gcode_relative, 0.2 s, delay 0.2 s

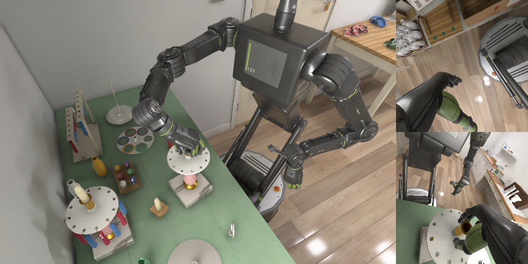R 504 12 1000, -1 -1 -100, -73 68 0, 36, tips 15 21 124, 24 72 125, 6 72 125, -10 41 65, -22 40 58. L 85 269 698, -78 7 -62, -62 -19 76, 96, tips 15 12 123, 21 -106 124, 4 -106 125, -13 -107 122, -28 -104 102. Base. Camera 830 400 1630, -48 -49 -73, -71 70 -1

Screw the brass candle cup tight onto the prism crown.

T1 G91 G1 X-0.6 Y0.3 Z9.4 A0.0 B0.0 C0.0 S36.3
T1 M100 (little) -0.5 -1.1 0.8
